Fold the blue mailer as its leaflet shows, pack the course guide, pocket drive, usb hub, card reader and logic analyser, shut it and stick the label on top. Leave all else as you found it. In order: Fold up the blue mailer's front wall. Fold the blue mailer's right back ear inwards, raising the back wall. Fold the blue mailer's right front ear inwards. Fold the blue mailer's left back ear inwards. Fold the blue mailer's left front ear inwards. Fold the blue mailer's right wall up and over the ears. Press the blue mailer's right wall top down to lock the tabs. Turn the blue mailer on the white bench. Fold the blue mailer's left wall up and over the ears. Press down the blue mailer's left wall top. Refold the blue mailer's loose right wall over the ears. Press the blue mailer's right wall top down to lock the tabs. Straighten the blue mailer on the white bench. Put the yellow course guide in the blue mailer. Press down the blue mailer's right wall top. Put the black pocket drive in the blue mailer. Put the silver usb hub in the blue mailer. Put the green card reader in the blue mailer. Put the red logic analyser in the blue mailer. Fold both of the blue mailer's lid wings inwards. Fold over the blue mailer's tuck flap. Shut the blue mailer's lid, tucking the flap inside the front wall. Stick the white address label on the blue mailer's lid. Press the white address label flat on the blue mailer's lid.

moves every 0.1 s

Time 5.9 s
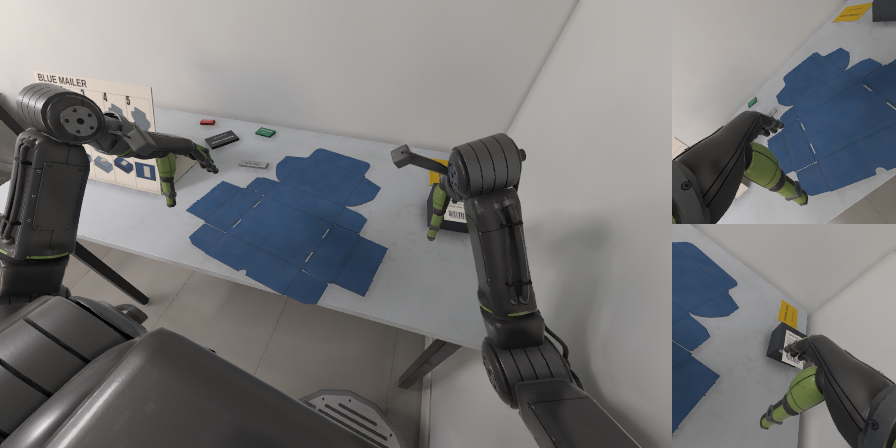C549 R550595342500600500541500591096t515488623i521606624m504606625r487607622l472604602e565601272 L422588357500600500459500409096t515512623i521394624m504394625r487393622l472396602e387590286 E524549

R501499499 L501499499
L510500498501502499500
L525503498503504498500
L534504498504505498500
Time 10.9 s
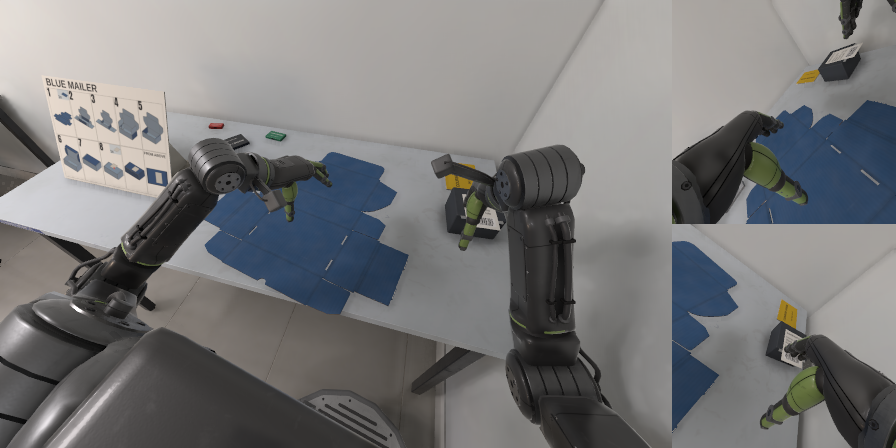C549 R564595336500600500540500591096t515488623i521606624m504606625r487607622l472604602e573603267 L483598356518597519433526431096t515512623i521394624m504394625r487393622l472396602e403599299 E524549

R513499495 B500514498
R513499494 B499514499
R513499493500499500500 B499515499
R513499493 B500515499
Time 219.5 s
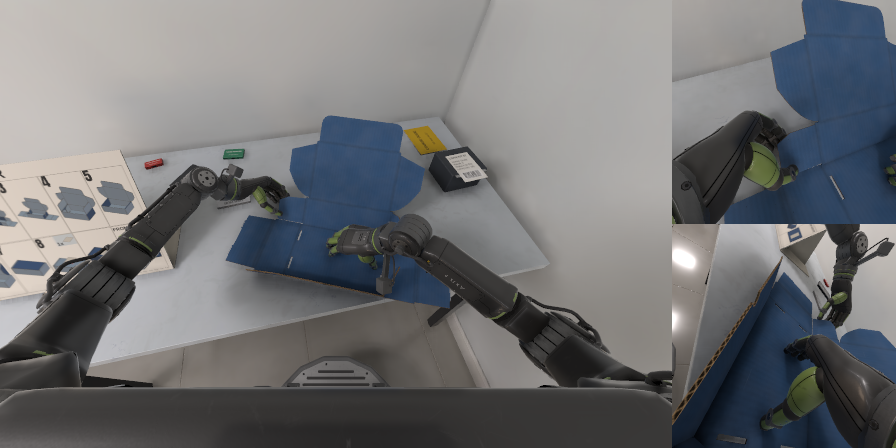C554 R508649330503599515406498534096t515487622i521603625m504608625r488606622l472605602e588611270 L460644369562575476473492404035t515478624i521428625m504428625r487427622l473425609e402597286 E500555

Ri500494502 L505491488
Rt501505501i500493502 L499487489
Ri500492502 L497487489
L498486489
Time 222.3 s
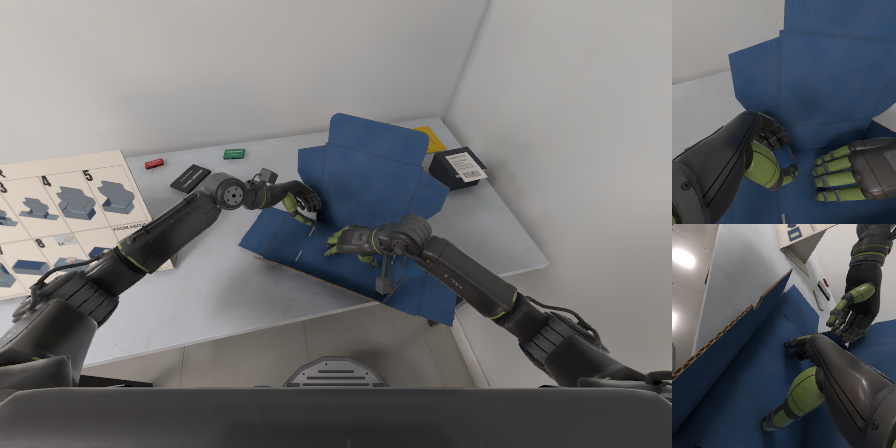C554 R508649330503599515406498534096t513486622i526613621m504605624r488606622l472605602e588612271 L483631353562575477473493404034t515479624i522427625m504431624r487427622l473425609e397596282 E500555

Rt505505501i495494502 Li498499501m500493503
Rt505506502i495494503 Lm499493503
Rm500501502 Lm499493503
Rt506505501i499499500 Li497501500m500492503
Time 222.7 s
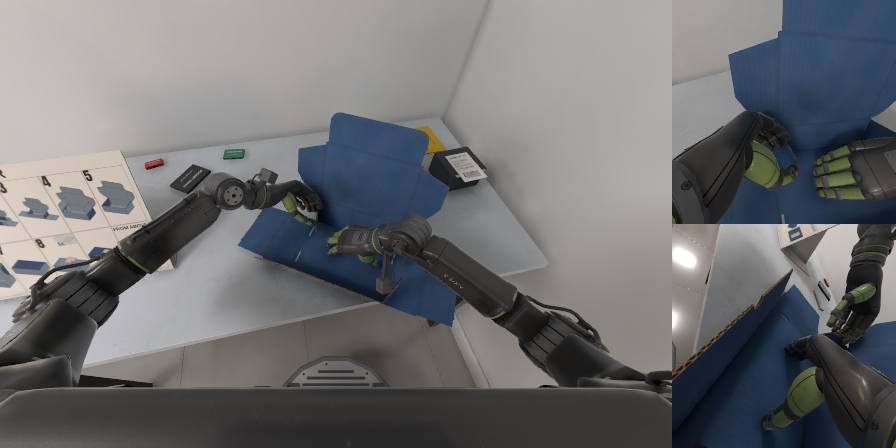C554 R508649330503599515406498534096t514487622i521607624m504606625r488606622l472605602e588611271 L483631353562575477473493404036t515479624i522425626m503429625r487427622l473425609e397596282 E500555

Li497502499
Rt506504501m501501501 Li497503499
Lm501492502
Rt506504501 Li497505499
Rt506504501 Lm501491502
Li497506499
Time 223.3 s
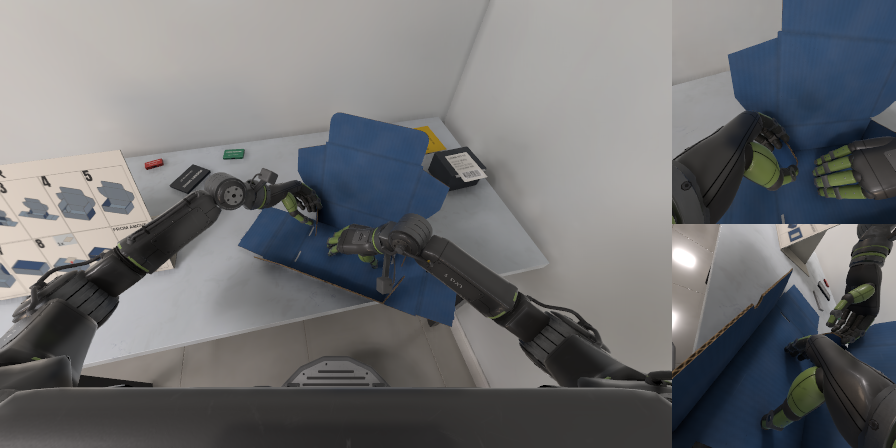C554 R508649330503599515406498534096t514488622i521606624m504607625r488606622l472605602e588611271 L483631353562575477473493404036t515479624i521425626m504429625r487427622l473425609e397596282 E500555

Rt507504501 Lm501490503
Li497506499
Li497507499
Lm501489503
Li497508499
Lm502488503
Li497509498
Rt507504501
Li497510498m502487503
hold
Rt508504501 Li497510498m502486503
hold
Li497511498m502485504
Rm500500501
hold
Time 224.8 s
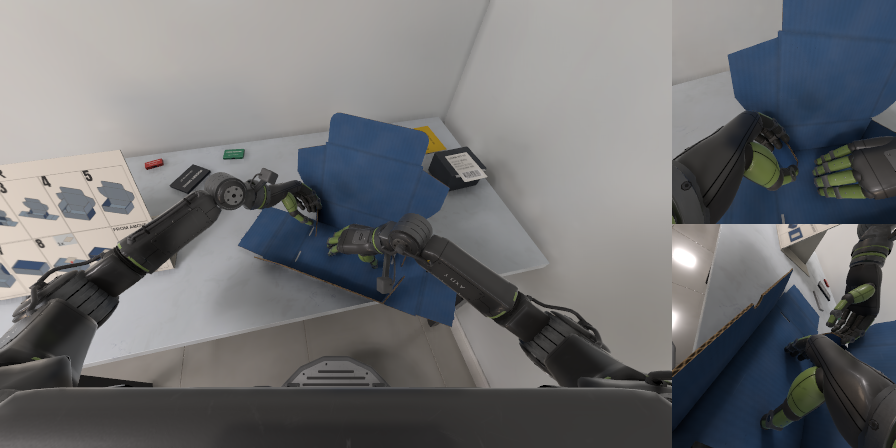C554 R508649330503599515406498534096t515488622i521606624m504607625r488606622l472605602e588611271 L483631353562575477473493404036t515479624i522426626m504430625r487427622l473425609e397596282 E500555

Rm499500500 Li497512497m502484503
Lm503483503
hold
Li497511498
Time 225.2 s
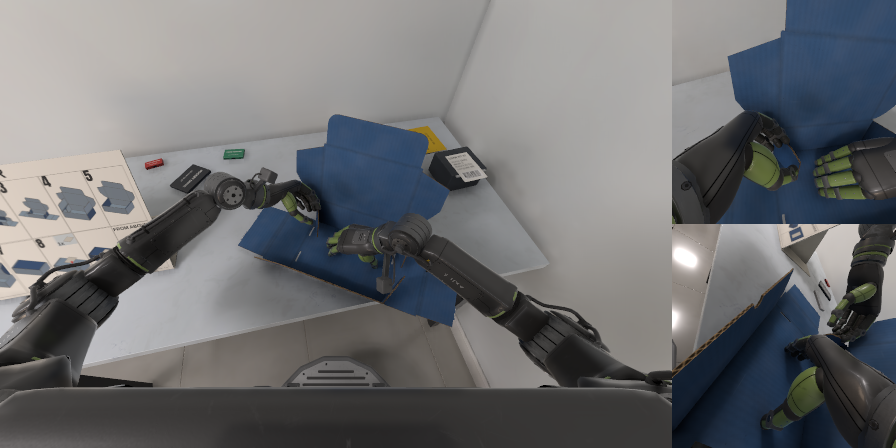C554 R508649330504599515406498534096t515488622i521606624m504607625r488606622l472605602e588611271 L483630353562575477473493404035t515479624i521430624m504427626r487427622l473425609e397596282 E500555

Rt507504501m500500501
Li497508499m502486502
Rm500500502
Li497507499
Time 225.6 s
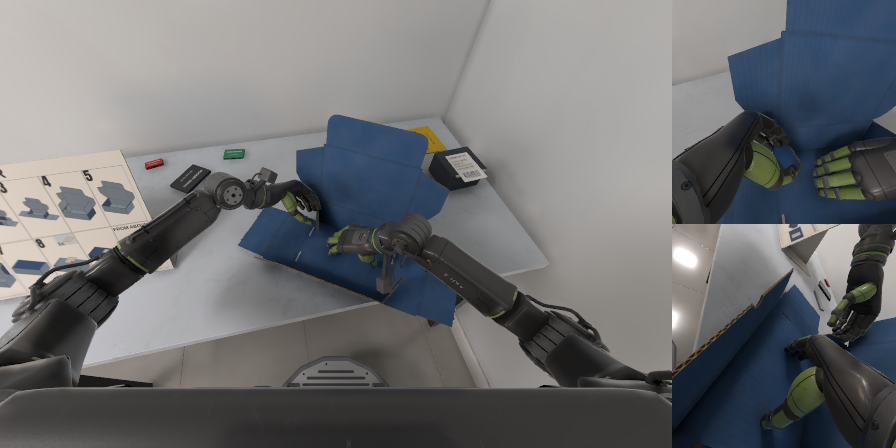C554 R508649330503599515406498534096t515488622i521606624m504606625r488606622l472605602e588611271 L483630353562575477473493404035t515479624i521430625m504427626r487427622l473425609e397596282 E500555

Rt506504501
Rm500500501 Li497506499m501487502
hold
Li497505499
hold
Rt505504501 Li498504499
Lm502488502
Li498503499
hold
Lm501489502
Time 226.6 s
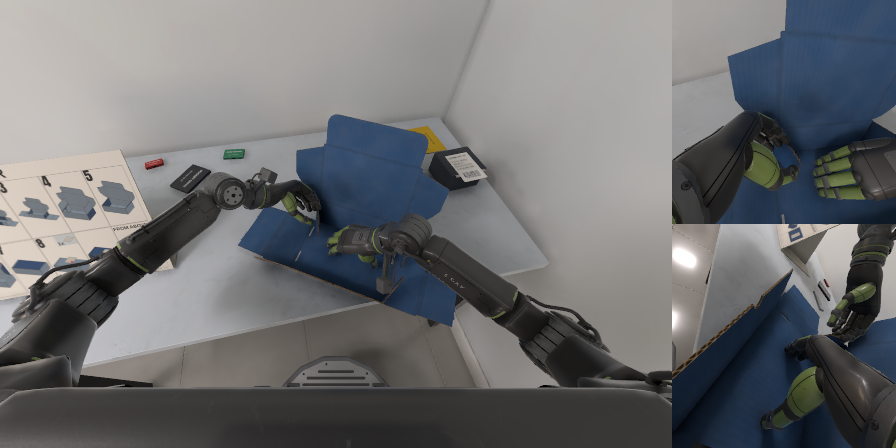C554 R508649330503599515406498534096t515488622i521606624m504606625r488606622l472605602e588611271 L483630353562575477473493404036t515479624i521429625m504426626r487427622l473425609e397596282 E500555

Li498503500
Rt505504501m501500501 Lm501490502
Li498502500
Rt504504501 Lm501491502
hold
Lm501492502
Li498502500
Li498501500m501493502
L498504500
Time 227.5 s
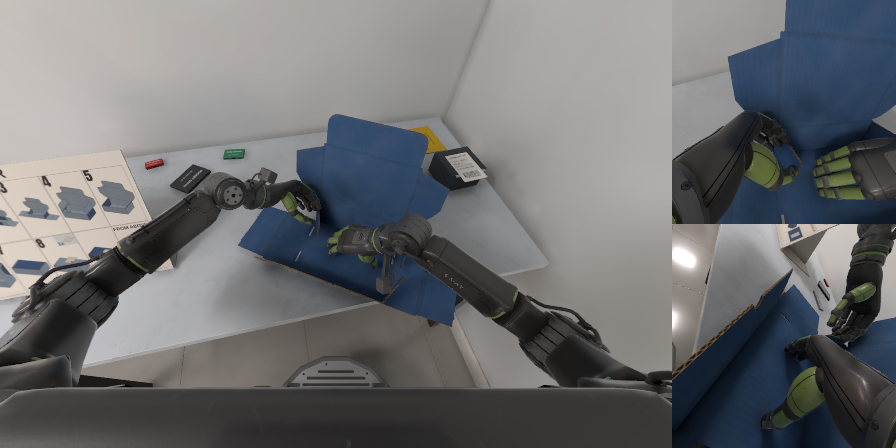C554 R508649330503599515406498534096t514488622i521606624m504606625r488606622l472605602e588611271 L483630353562575477473493404036t515479624i521429625m504426626r487427622l473425609e397596282 E500555

L498502501
L496500502m501494501
L495499504m501495501
L493498506
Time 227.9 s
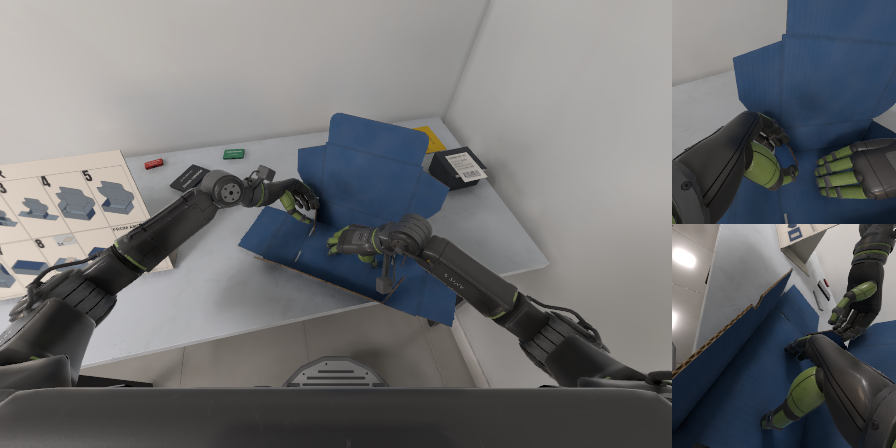C554 R508649330503599515406498534096t515488622i521606624m504606625r488606622l472605602e588611271 L481630354562575477473492404037t515479624i520428626m504424626r487427622l473425609e397596282 E500555

L492497507m501497501
L491497508i499502499
L491497509m500499500
L490498509m500501500
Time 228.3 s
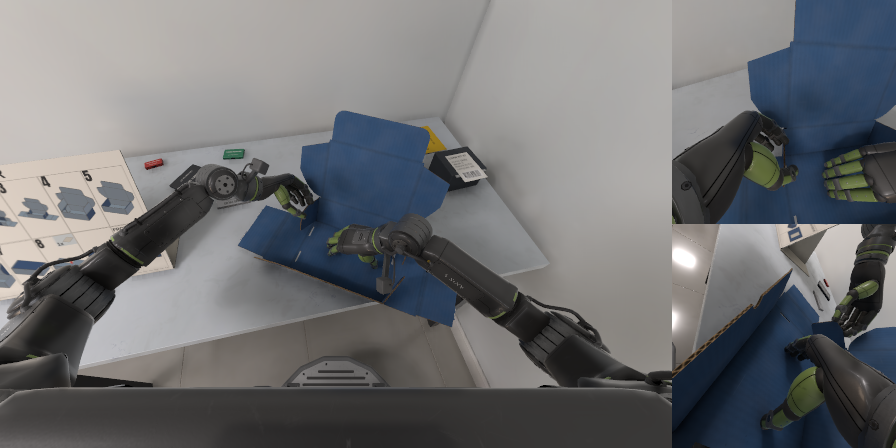C554 R508649330503599515406498534096t515488622i521606624m504606625r488606622l472605602e588611271 L478629357562575476473492404038t515479624i519429625m504422627r487427622l473425609e396594283 E500555

L489498509i501499500m500503499
L487499509m500504499
L485500508i501499501m500503499
L484501508m500502499
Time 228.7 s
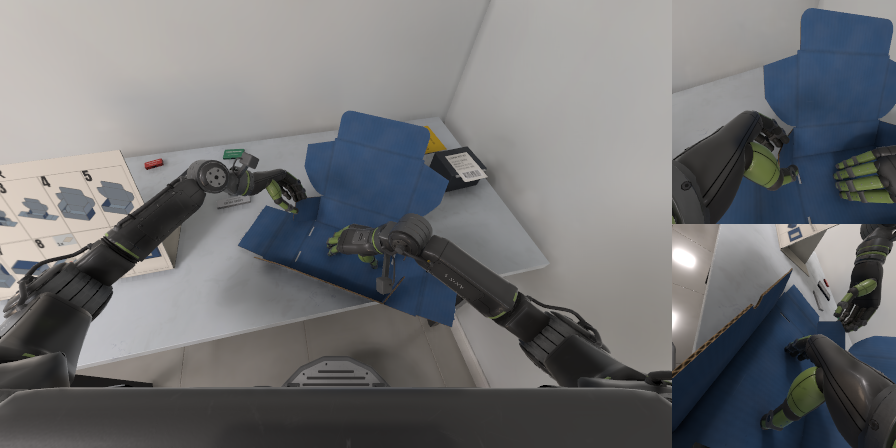C554 R508649330503599515406498534096t515488622i521606624m504606625r488606622l472605602e588611271 L472628360562575476473492404036t515479624i521428625m504426626r487427622l473425609e396593284 E500555

L483501508
L482500507
L480500506
L485500503
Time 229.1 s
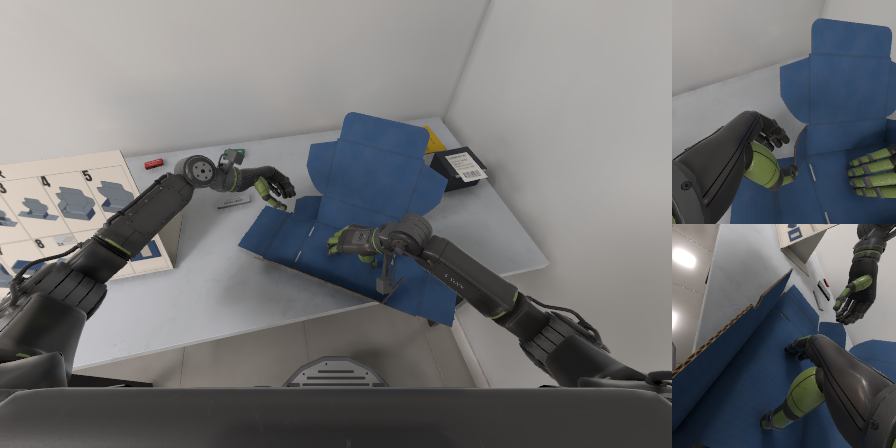C554 R508649330503599515406498534096t515488622i521606624m504606625r488606622l472605602e588611271 L464629363562575476473492404036t515479624i521428626m504427625r487427622l473425609e395592283 E500555

Rm500500501 L494500501
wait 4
Rm500501500
hold
hold
hold
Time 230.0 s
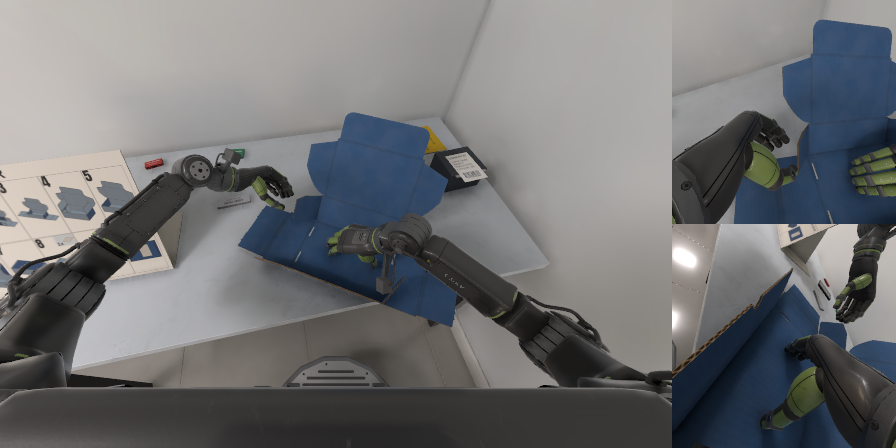C554 R508649330503599515406498534096t515488622i521606624m504606625r488606622l472605602e588611271 L464629363562575476473492404036t515479624i521428626m504427625r487427622l473425609e394592283 E500555

hold
hold
Rm499500501
hold
Rm500500502
Ri501500500
hold
hold
Rm500501501
Ri499500500
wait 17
Rm500502501
L498500499501501500500t500496500i500506499m500504500r500506500l500505500
L490502493505505502500e490496493
L481504485509510505500t500496500i500506500m500504500r500506500l500505500
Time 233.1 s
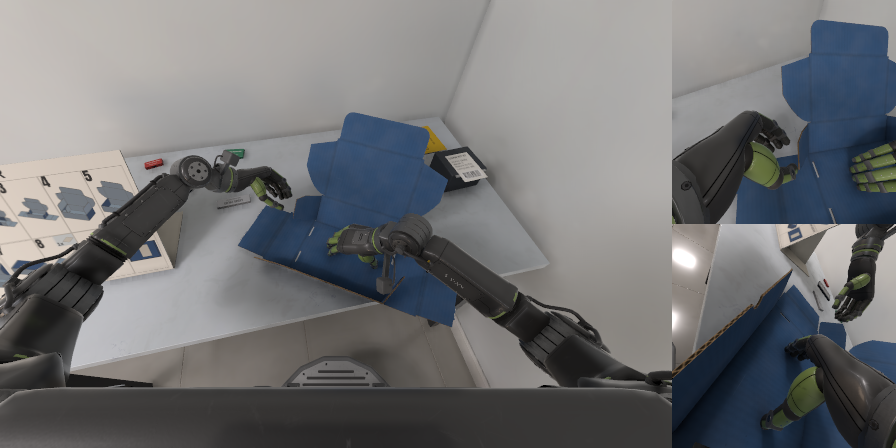C554 R508649330503599515406498534096t515488622i521606624m504606625r488606622l472605602e588611271 L462629362560576477470494405029t515476624i521433625m504430625r487431622l473429609e392591282 E500555

L475504481512512506500t500497500i500504500m500504500r500506500l500505500
L475504481512512505500t500497500i500504500m500504500r500506500l500505500
Rm500502500 L476504479512512505500t500497500i500505500m500504500r500506500l500505500
L478506476513511505500t500496500m500504500r500506500l500505500
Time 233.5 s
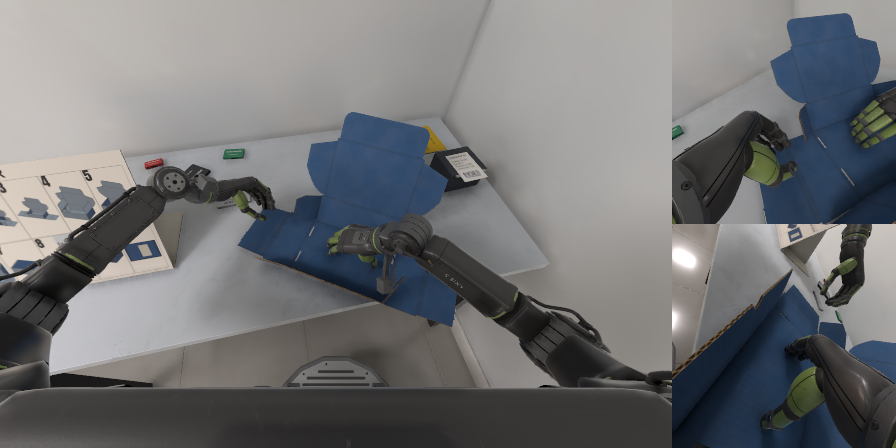C554 R508649330503599515406498534096t515488622i521606624m504606625r488606622l472605602e588611271 L451631354549585482454508411021t515472624i521438625m504435625r487438622l473435609e385590273 E500555

L478507470514509504500t500496500i500505500m500504500r500506499l500505500
L479509466514508504500t500496500i500505500m500504500r500506499l500505500
L479509464514507503500t499496500i500505500m500504500r500506500l500505500
L480510465514507503500t499496500i500505500m500504500l500505500
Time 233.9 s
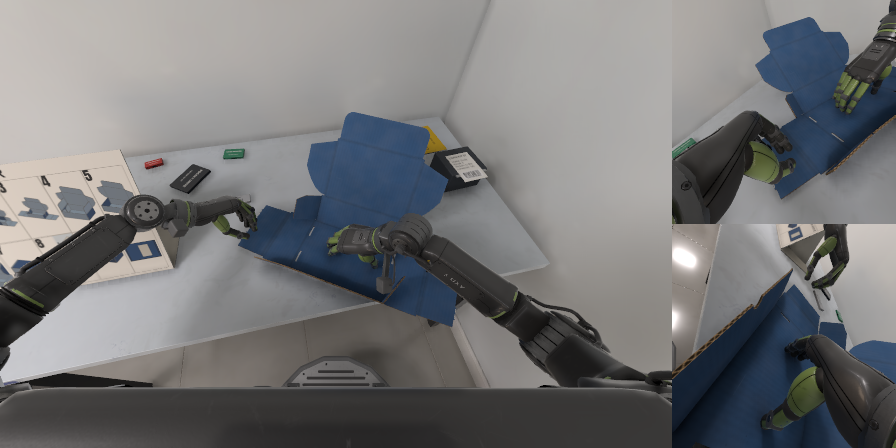C554 R508649330503599515406498534096t515488622i521606624m504606625r488606622l472605602e588611271 L442635341543590495443523421010t515468624i521444625m504440625r487446622l473441609e376586258 E500555

L485511465512507502500t500496500i500505500m500504500r500503500l500506500
Ri501500500 L490512464510507501500t500496500i500504500m500505500
L493513462509506501500t500495500m500505500
L496514462508506501500t500495500m500505500
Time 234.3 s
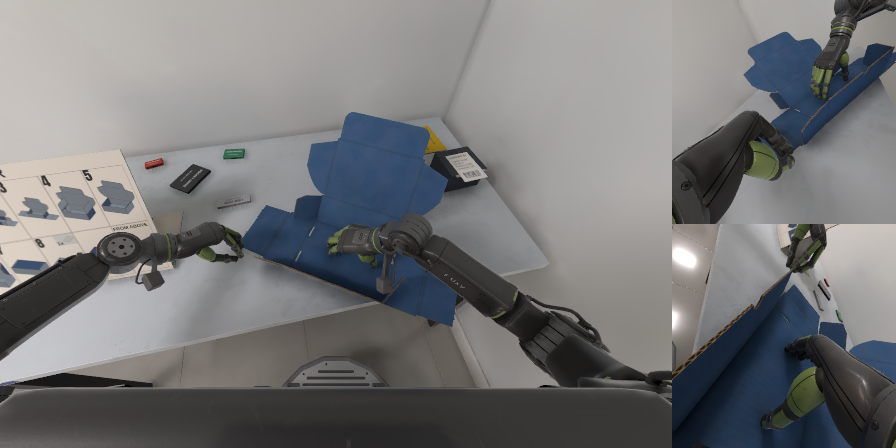C554 R508649330503599515406498534096t514488622i521606624m504606625r488606622l472605602e588611271 L436640325540591506435533431000t515463624i521449626m504446625r487449622l473447609e371582243 E500555

Rm500502501 L507515465507506501500t500495500e498496476
L519514471506505501500t500499500i500502500m499500500
L529512478504503501500t501489496i500507497m500502499
Rm501502501 L533509487502502500500t503475489i499515494m500507497
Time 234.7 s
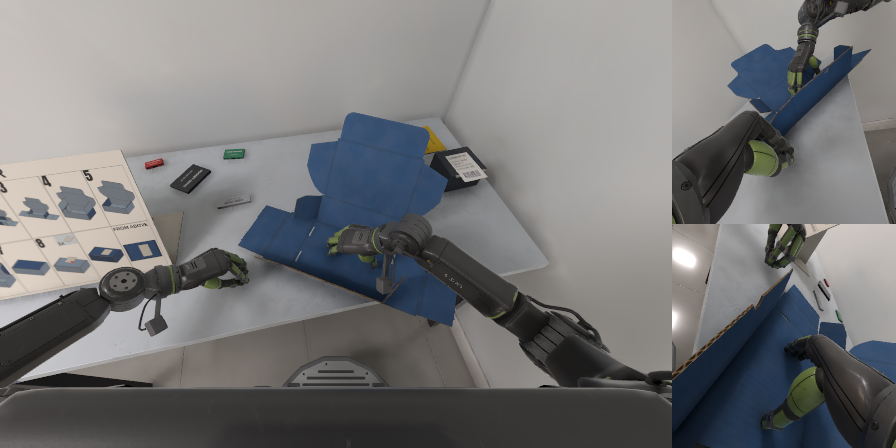C554 R508649330503599515406498534096t514488622i521606624m504607625r488606622l472605602e588611271 L443646313540591512431538439000t515460624i521450625m504448625r487449622l473447609e372582235 E500555

L522503505502505499500t506463479i498520489m501510494
L508498521503508499500t506465480i498518490m501509495
Rm501501501 L502493529503511499500t506468482m501508496
L503490530504513499500t507466480i497522489m500510495
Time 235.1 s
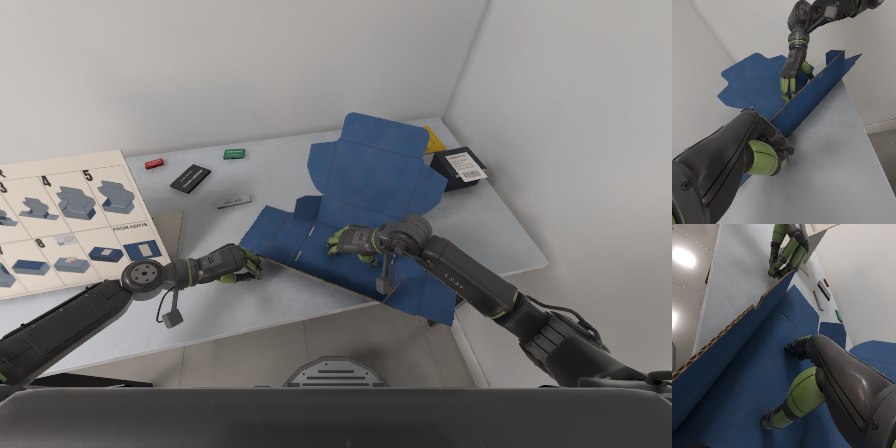C554 R508649330503599515406498534096t514488622i521606624m504607625r488606622l472605602e588611271 L449646318542590512425542449000t514453622i521449625m505450625r487449622l473447609e376590241 E500555

L505489529505515498500t507467479
L508491527504515497500t506470481i498522489
L511493525504515497500t505482491i498514493m502506497
L513494522504515497500t505483492i498513494
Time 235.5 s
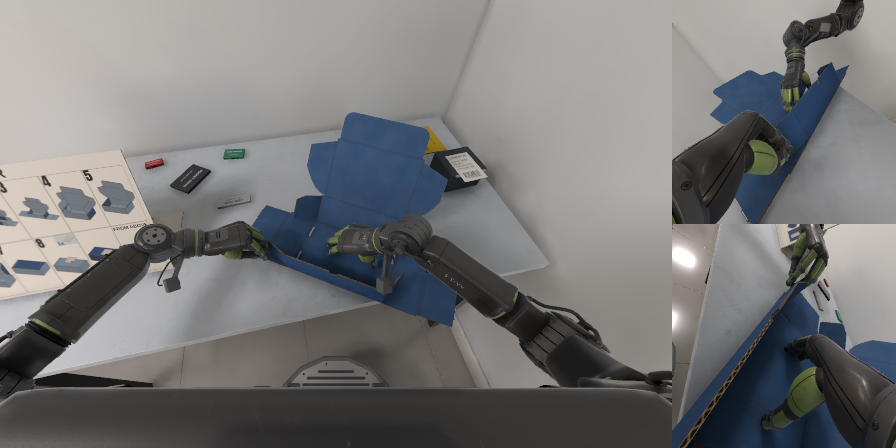C554 R508649330503599515406498534096t514488622i521606624m504606625r488606622l472605602e588611271 L452642330548588508418548469000t513451622i522450625m503450625r487449622l473447609e383598253 E500555

L515495519504515497500t505479489i497516493m502507497
L517496516504514497500t506473484i497519490m501509495
L519497513504514497500t505474485i497519491
L520497510503514497500
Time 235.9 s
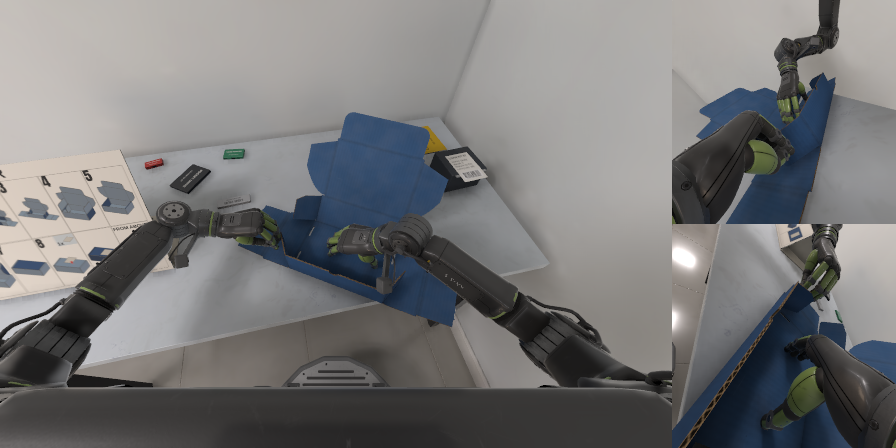C554 R508649330503599515406498534096t515488622i522606624m504607625r488606622l472605602e588611271 L459640336553585502416553491000t513451622i521450625m504450625r487449622l473447609e392602266 E500555

L519496506503515496500t506472483i498519490
L518496503502514496500t506473484i498519490e517500524
L518497500501509497500i498520490
L518497498501504499500t507471482i498520490m501510494
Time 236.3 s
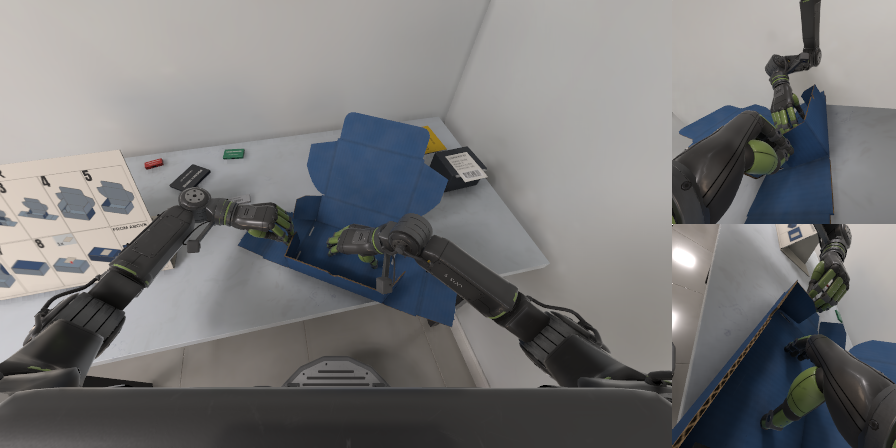C554 R508649330503599515406498534096t515488622i522606624m504606625r488606622l472605602e588611271 L467639337557582494419558508000t513451621i521450625m504450625r487449622l473447609e399603276 E500555

L517497494
L515497492
L513498490i498521489m501511494
L512498490
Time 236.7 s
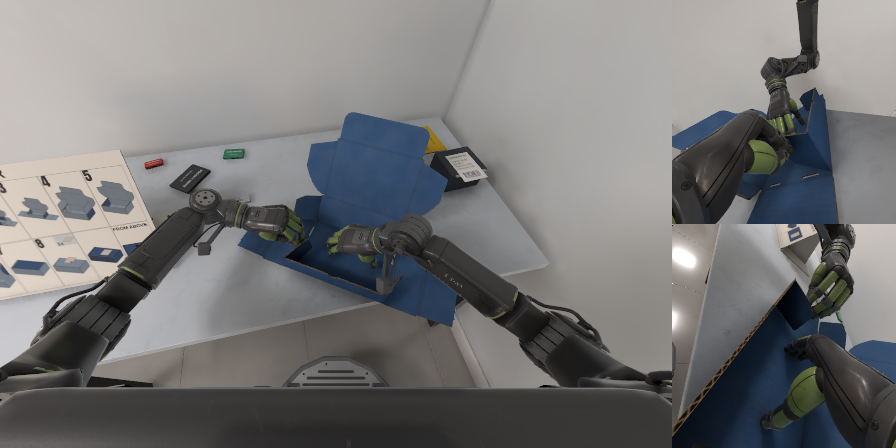C554 R508649330503599515406498534096t515488622i522606624m504606625r488606622l472605602e588611271 L474637334557582494419557509000t513451621i521450625m506449625r487449622l473447609e400604275 E500555

Rm500501500 L511499489t507470481m499512494
L510500489t506469480
L507501490t507471481
L505501493t506481490i499513494m503508496
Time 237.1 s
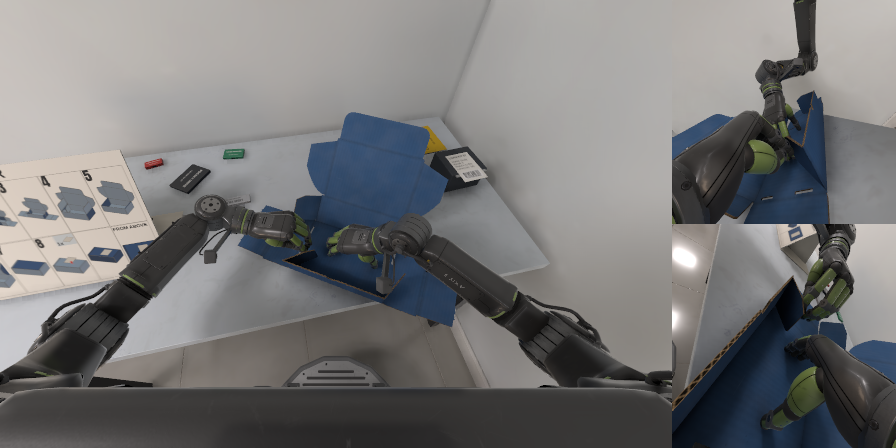C554 R508649330504599515406498534096t515488622i522606624m504607625r488606622l472605602e588611271 L478637329557582494419557509000t512449621i521452624m501449625r487449622l473447609e400606272 E500555

Ri499500500 L502501496t506483491i499512494
Lt507481490i500514494
Rm500501501 L500500500t508474485i501517492m501512494
R501510498498501499500 Lt509472484i501518491m501513493
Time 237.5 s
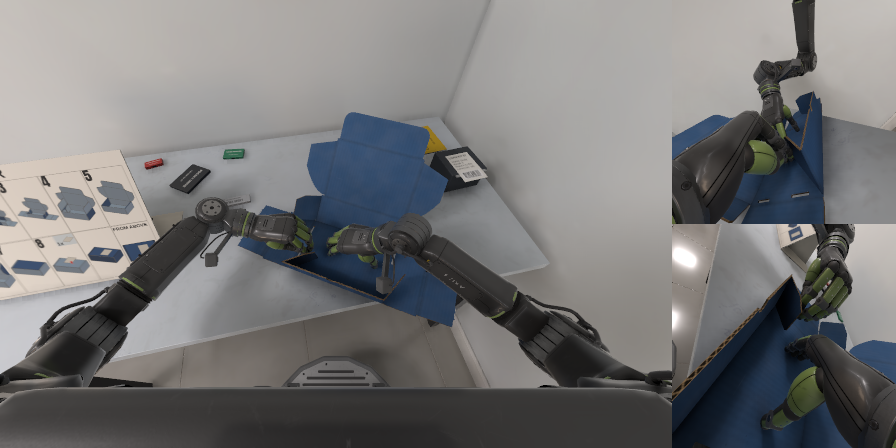C554 R508649330504599515406498534096t515488622i521606624m504607625r488606622l472605602e588611271 L478638328557582494419557509000t511450621i519452624m503447626r487449622l473447609e400606271 E500555

Lt508477488i501515493m501511494
Rm500501502 Lt507479488i499513493
Ri500499500 Lt507478488i499514493
Lt507479488i499513493
